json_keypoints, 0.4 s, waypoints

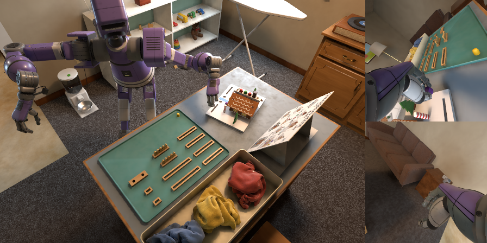R 458 -367 1002, 0 0 -100, 90 -43 0, 34, tips 15 22 125, 24 71 126, 6 71 125, -10 40 66. L 234 492 914, 17 19 -97, -96 24 -12, 8, tips 14 -35 125, 25 -60 126, 6 -56 125, -10 -43 55. Base. Camera 1143 317 1816, -65 1 -76, 1 100 -1
{"right": {"points": [458.0, -367.6, 1121.6, 433.8, -355.7, 1001.7, 482.2, -378.6, 1001.6], "thumb": [15.2, 22.2, 124.9], "index": [23.7, 70.6, 125.9], "middle": [6.1, 70.9, 125.5], "ring": [-9.8, 40.3, 66.2]}, "left": {"points": [213.6, 469.9, 1030.6, 219.9, 495.6, 912.7, 247.1, 489.0, 916.1], "thumb": [14.3, -35.0, 124.6], "index": [24.7, -60.4, 125.9], "middle": [6.5, -55.9, 125.1], "ring": [-9.9, -42.8, 55.4]}, "base": [0.0, 0.0, 0.000]}

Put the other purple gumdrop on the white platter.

{"right": {"points": [457.8, -367.4, 1121.4, 433.5, -355.5, 1001.5, 482.1, -378.5, 1001.4], "thumb": [15.3, 22.2, 124.9], "index": [23.7, 70.7, 125.9], "middle": [6.0, 70.8, 125.5], "ring": [-9.8, 40.3, 65.5]}, "left": {"points": [98.5, 526.5, 1013.1, 108.9, 552.8, 896.1, 128.4, 548.8, 898.6], "thumb": [16.1, -45.8, 121.5], "index": [22.6, -52.6, 123.5], "middle": [6.1, -52.8, 123.3], "ring": [-9.9, -42.6, 55.6]}, "base": [-0.1, 0.1, 0.000]}
